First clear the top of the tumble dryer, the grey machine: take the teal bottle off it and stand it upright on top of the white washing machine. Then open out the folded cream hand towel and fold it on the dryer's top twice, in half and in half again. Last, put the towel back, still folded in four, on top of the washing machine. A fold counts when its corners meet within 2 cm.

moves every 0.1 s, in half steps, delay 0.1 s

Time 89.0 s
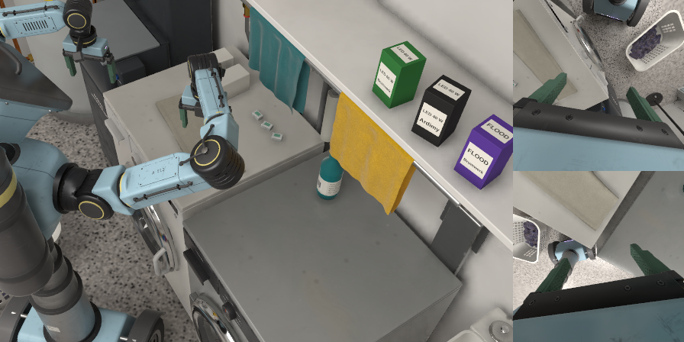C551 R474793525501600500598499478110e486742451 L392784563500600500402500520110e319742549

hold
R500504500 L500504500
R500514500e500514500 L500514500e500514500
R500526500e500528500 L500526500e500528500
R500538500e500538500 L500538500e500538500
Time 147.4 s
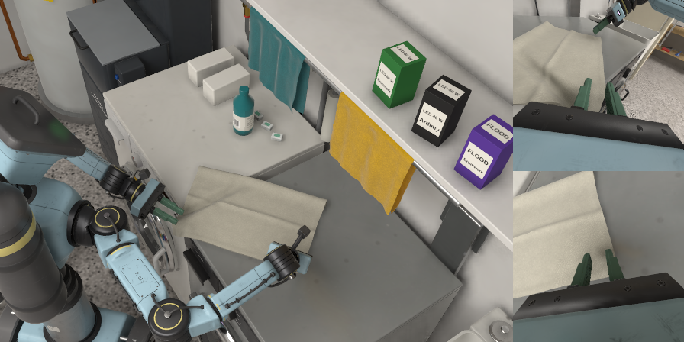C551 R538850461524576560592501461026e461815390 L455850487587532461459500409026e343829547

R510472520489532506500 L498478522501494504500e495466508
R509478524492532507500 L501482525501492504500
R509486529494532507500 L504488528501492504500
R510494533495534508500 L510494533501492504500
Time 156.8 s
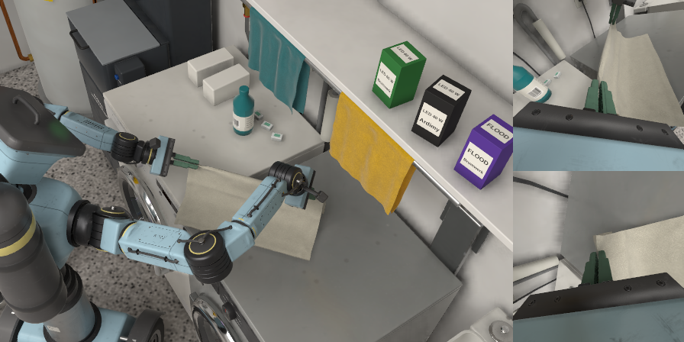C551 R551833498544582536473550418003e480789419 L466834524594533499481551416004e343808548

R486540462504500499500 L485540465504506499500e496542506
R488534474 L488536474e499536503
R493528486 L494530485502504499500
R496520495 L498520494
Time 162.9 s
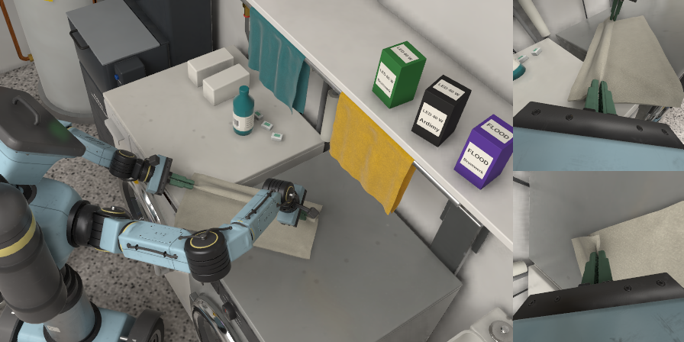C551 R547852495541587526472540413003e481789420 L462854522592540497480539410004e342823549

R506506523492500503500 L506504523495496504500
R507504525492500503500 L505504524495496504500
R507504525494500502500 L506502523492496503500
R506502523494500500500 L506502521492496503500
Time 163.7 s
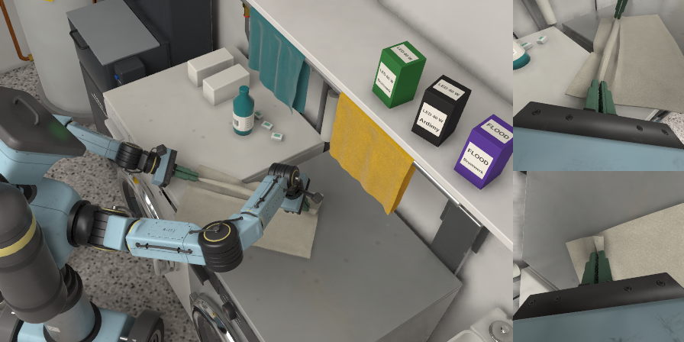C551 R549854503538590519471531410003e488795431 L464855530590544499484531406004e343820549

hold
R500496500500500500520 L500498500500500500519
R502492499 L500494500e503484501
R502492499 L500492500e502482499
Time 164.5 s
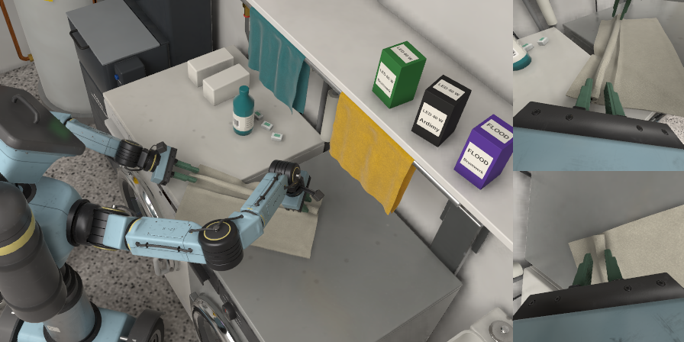C551 R549852504538591517471529409023e488794431 L464853530590544498484529406023e343817549

R507480512487500505500 L502482510480494499500
R506484517484500504500 L503484514481494501500
R508492523485498501500e523564545 L506490515484492502500
R510492528487496500500e526612559 L506496517485492501500
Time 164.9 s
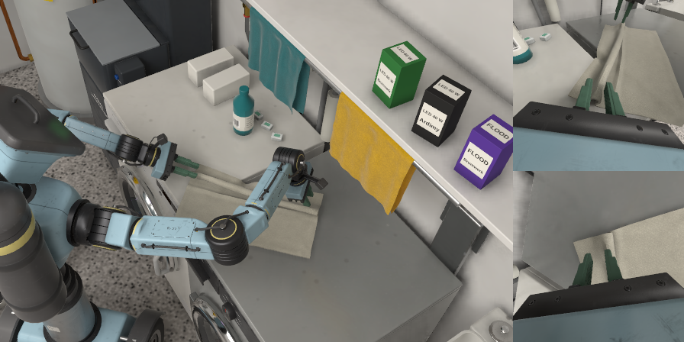C551 R550848507535593508470519407023e491799438 L464850532590544496488516402023e342815549

R509500514489502504500 L504496518488494502500
R508508504489506506500e508598563 L504496516490494502500
R506502511491504503500e501554559 L503498514490494502500
R504496518489500500500e499528556 L503500514490494502500
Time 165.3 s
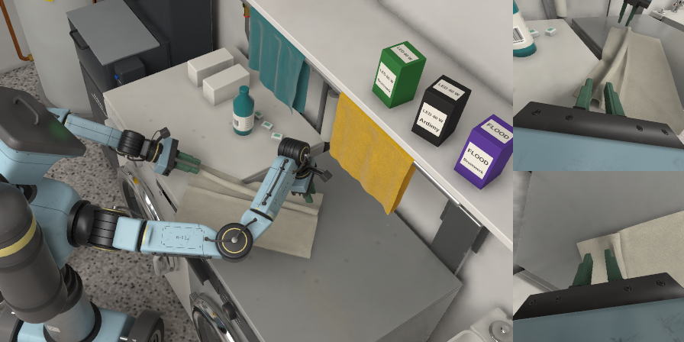C551 R552849509531595500468511406023e495822450 L465849535589545497493507400023e343814549

R504498518489500500500 L504498516492494501500
R506500515492500501500 L503500514492496501500
R504500511494500502500 L502500510494496500500
hold
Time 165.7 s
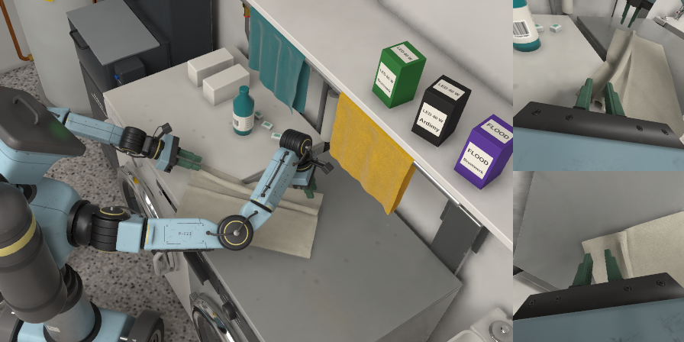C551 R553848513530595495469505405023e495827462 L466849538589545498497501400023e343814548

hold
L500498500
hold
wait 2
R503508503498498501500 L506510504501502504500
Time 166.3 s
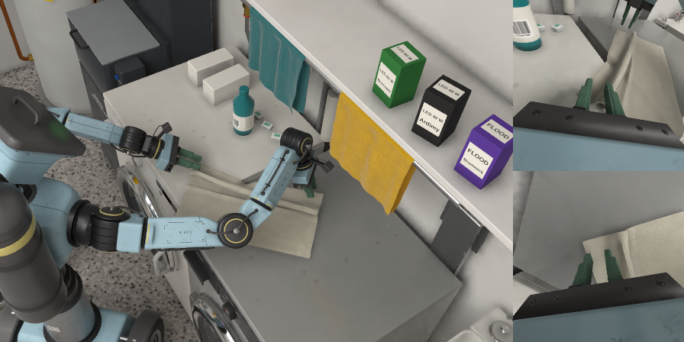C551 R553848513530595493469503405023e495827463 L466849539589545498498500400023e343814548

R508518504496494500500 L512520508500504504500
R510528505496492500500 L517528511500504504500
R510532505496492500500 L514534510501504504500
R508528504 L508530505
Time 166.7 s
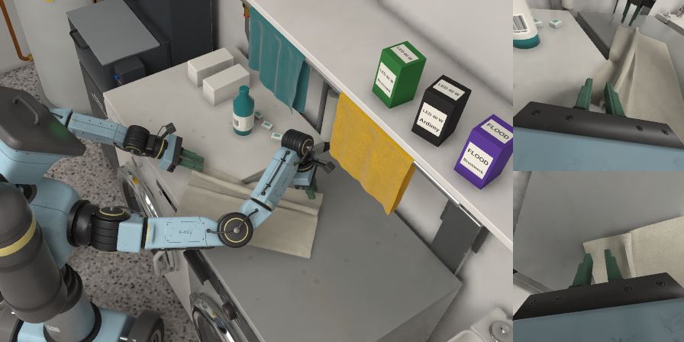C551 R554851514530595492471501404023e494828464 L468852540588547496496500400023e346815546

R503522501 L503522501
L500512500
L500504500501500502500
R500500500
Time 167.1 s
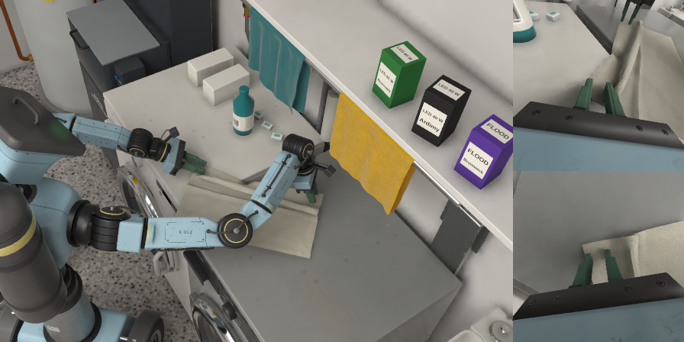C551 R555856514530595492474500403023e494829464 L469857541587548495494500400023e347818545

hold
hold
hold
R500502500 L500502500
R500506500 L498504501
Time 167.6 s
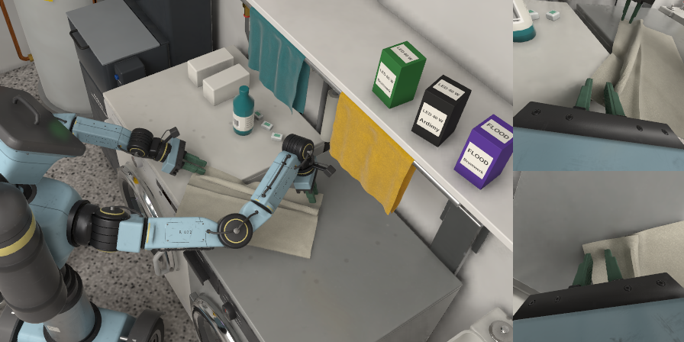C551 R555856514530595492474500403023e494829464 L469857541587549495494500400023e348818545

R500508500
R500506500 L501504502
R500508500
L500504500
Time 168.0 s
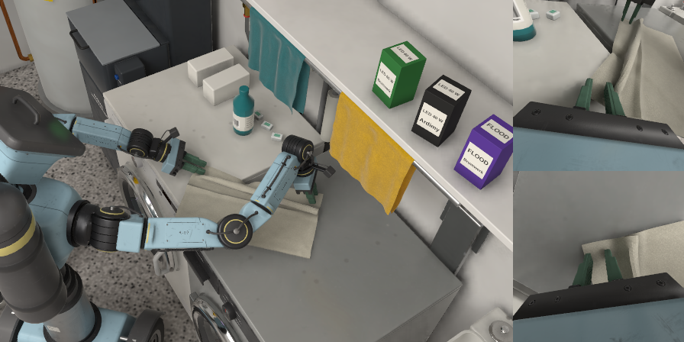C551 R555857514530595492474500403023e494829464 L469858541587549495494500400023e347818545

L500504500
hold
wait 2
R500508500500500500490 L500504500500500500490
R500508500500500500490 L500506500500500500490
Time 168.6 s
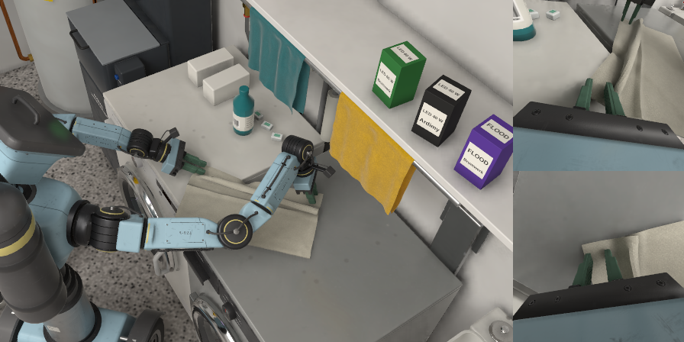C551 R555857514531595492474501403023e494829463 L469858541587549495494500400023e347819545

R500508500499500503490 L500506500501500502491
R501508502499500503493 L501506502501500502494
R501508502498500501494 L501506502501500502495
hold
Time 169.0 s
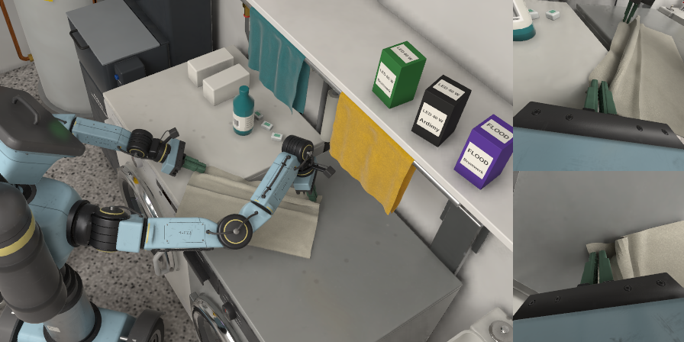C551 R555857514530595492474500403005e494829464 L469858540587548495494500400004e347819545

hold
hold
R502510499501500502500
hold
R500508500
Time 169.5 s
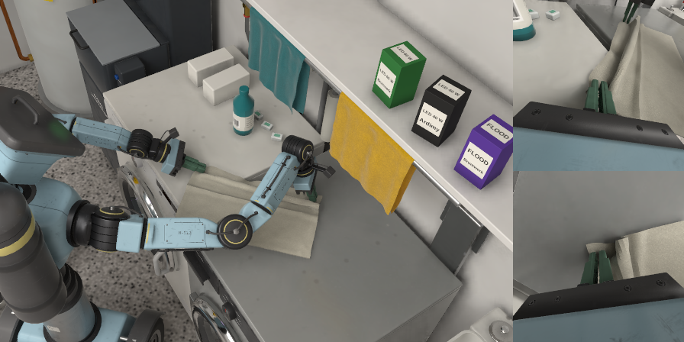C551 R555857514531595492474501403005e494829463 L469858541587548495494500400004e347819545

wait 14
R502510499
hold
R500508500
hold
L501508502
hold
L501506502
R503510501
hold
hold
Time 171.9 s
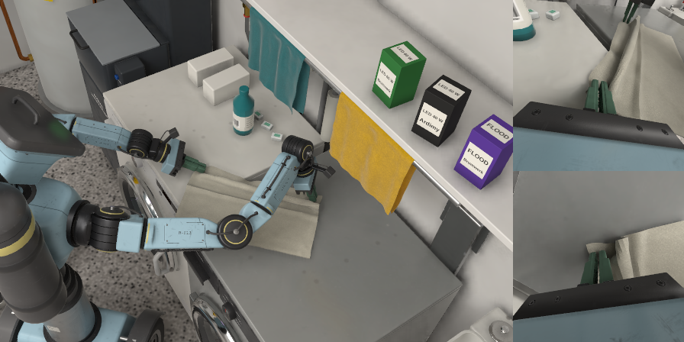C551 R555857514530595493474501403005e494829463 L469858541587548495494500400004e347819545

R500508500
hold
hold
hold
R502510499
hold
hold
R500508500
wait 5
R502510499
hold
hold
hold
R502502499504500499500 L500500500502500499500
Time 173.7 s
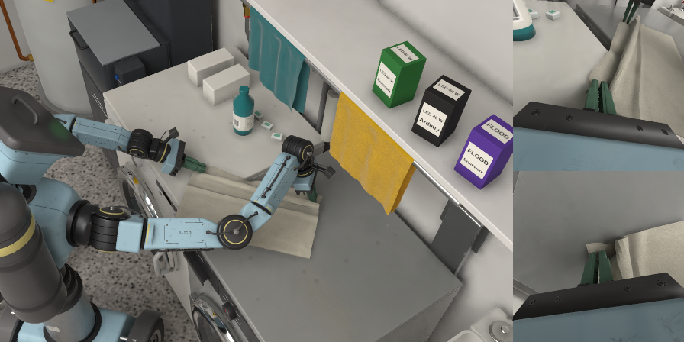C551 R555857514530595493474501403005e494829463 L469858541587548495494500400004e347819545

R502494499510500498500 L499492498506498498500
R501484497518500497500 L499480496511498496500
R500472496524502495500 L497470497514498493500
R500470500527500492495 L496470500514498493500
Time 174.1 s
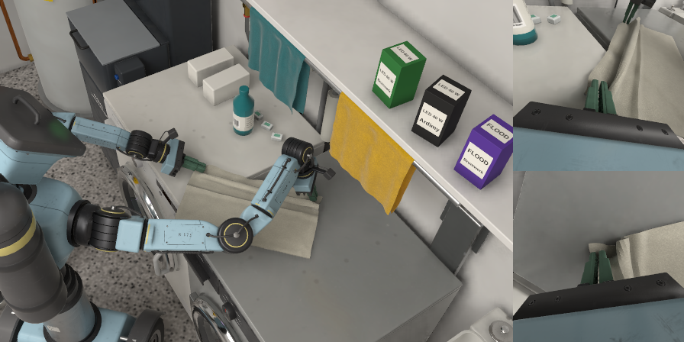C551 R556856514532595500474508404005e495828458 L469856540588547498495505400004e347816546

R501474508529498491500e499402423 L496474506512496493500e490498508
R500482523530500493500e492392443 L498482518511494494500
R500490534530502495500e491428469 L498492530507492495500
R502502546526500497500 L502504540504492499500
